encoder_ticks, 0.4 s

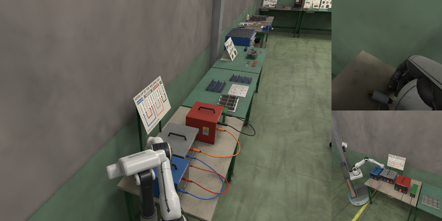R joints 18 49 78 21 60 -91, 696 -82 10, -26 6 -96, 77 62 -17, 20, tips 24 37 155, 24 95 156, 9 62 106, -14 57 94, -31 55 84. Torso joints 559. Base. Camera -497 316 1318, 75 -40 -52, -48 -88 -3
2251,2609,2938,2289,2735,1009,20,24,37,155,24,95,156,9,62,106,-14,57,94,-31,55,84,559,0,0,2048

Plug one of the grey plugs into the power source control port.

2250,2623,2934,2297,2725,1005,19,24,37,155,24,95,156,9,62,106,-14,57,94,-30,55,84,559,0,0,2048
